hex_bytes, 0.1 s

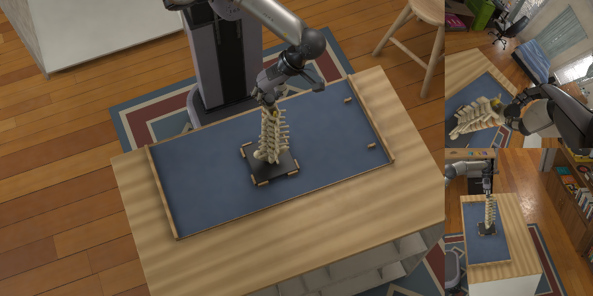R 22 1306 756, 0 100 0, -97 0 -22, 22, tips 12 22 104, 20 57 105, 5 57 105, -9 36 47. Base. Camera 2475, -7 90 43, 100 7 0

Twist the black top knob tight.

800800800800800800E7B8007DA81E800800800800800800800800800800800800
